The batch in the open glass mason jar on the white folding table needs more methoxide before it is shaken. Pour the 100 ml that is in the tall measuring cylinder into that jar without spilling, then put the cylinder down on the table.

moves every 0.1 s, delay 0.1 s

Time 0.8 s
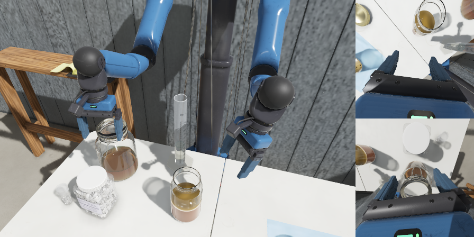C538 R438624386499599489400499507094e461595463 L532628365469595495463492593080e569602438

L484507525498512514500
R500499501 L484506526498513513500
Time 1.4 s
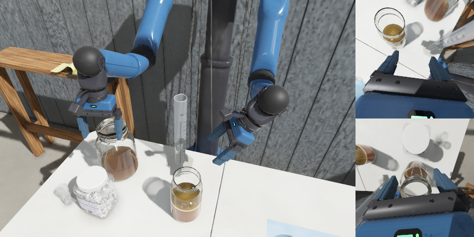C538 R438623386499599489400499507094e461595463 L521633382441581505494490599080e573612451

L485504532498513514500
L485503533498512513500
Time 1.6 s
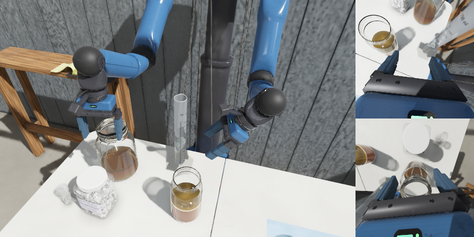C538 R438623386499599489400499507094e461595463 L518634389434574509505492600080e574615456

L486503531499512512500
L487503528499511511500
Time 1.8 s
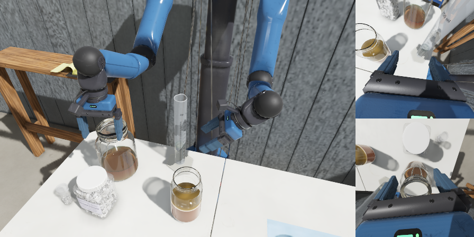C538 R438623386499599489400499507094e461595463 L514634396428568514515495599080e575618461

L489503524499509510500
L491503520499507508500
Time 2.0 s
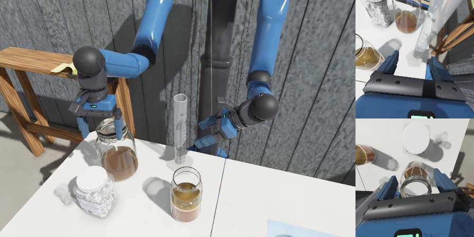C538 R438623386499599489400499507094e461595463 L512635402424562520523498597080e576620464

L494502512499504505500
L498500505500502502500
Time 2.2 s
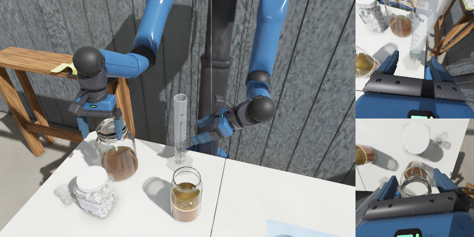C538 R438623386499599489400499507094e461595463 L510636406422558522528500596080e576621467

hold
hold
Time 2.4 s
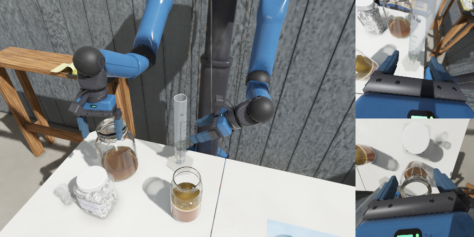C538 R438623386499599489400499507094e461595463 L509636407422558523529500596080e576621468

L498501500
L489508503
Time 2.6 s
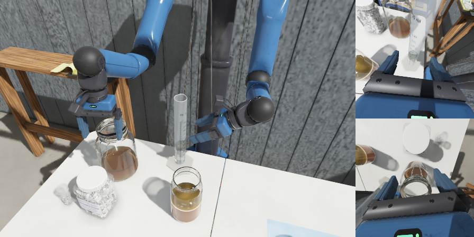C538 R438623386499599489400499507094e461595463 L509636407422558523529500596080e576621468

L480515506
L476517508
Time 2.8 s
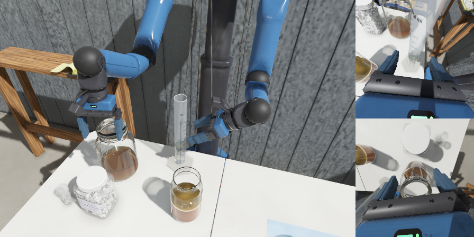C538 R439623386498599489400499507094e461595463 L506638407422558524529500596080e576621468

L477516507
L480515506
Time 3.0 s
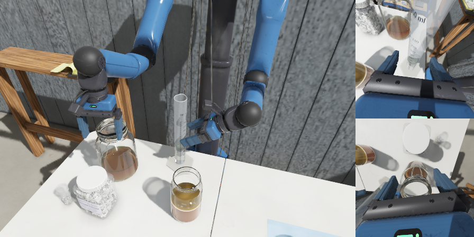C538 R438623386498599489400499507094e461595463 L501642409422558524529500596080e574621469

L483513505
L487510505
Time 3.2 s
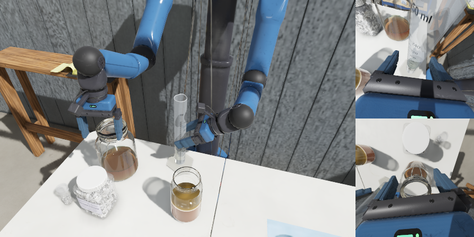C538 R438623386499599489400499507094e461595463 L496646410422558524529500596080e573621469

L491506504
L495503502
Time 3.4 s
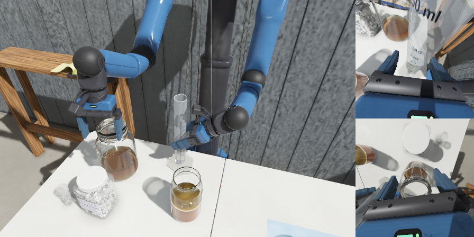C538 R438623386499599489400499507094e461595463 L494647411422558524529500596080e572621470

L498501501
hold
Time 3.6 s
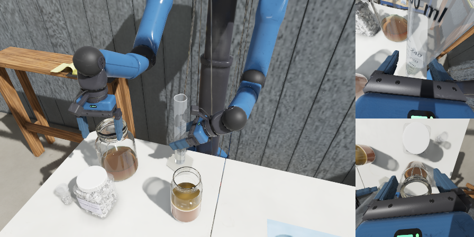C538 R438623386499599489400499507094e461595463 L493648411422558524529500596080e572621470

L501500500500500500460
L501499500500500500460
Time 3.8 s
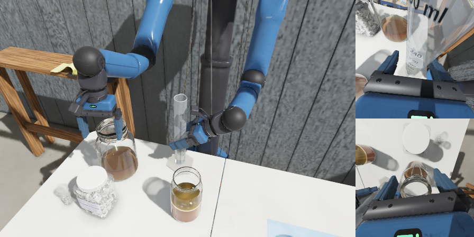C538 R438623386499599489400499507094e461595463 L493648411422558523529500596080e572621470

L500499500500500500460
hold
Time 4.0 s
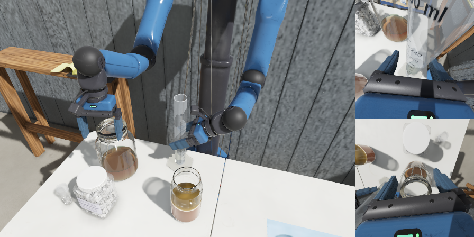C538 R438623386499599489400499507094e461595463 L493648411422558523529500596080e572621470

L500500500500500500460
L500500500500500500460
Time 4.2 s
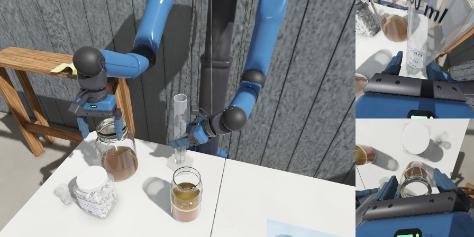C538 R438623386499599489400499507094e461595463 L493648411422558524529500596054e572621470

L500500500500500500460
L500500500500500500490
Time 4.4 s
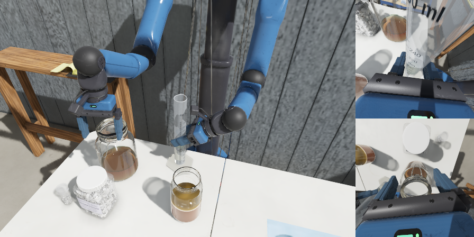C538 R438623386499599489400499507094e461595463 L493648411422558524529500596045e572621470

L500500500500500500490
L500500501500500500490
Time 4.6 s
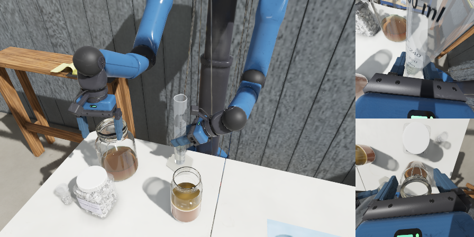C538 R438623386499599489400499507094e461595463 L493648411422558524529500596045e572621470

hold
hold
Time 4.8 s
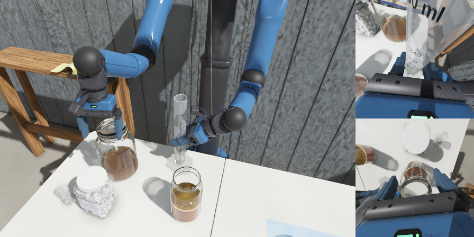C538 R438623386499599489400499507094e461595463 L493648411422558524529500596045e572621470

hold
hold
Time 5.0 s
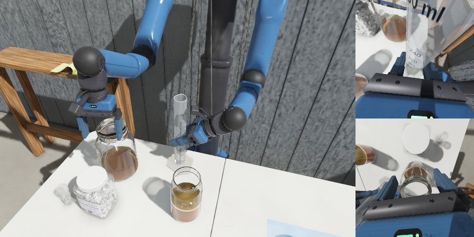C538 R438623386499599489400499507094e461595463 L493648411422558524529500596045e572621470

L500489500
L500479500
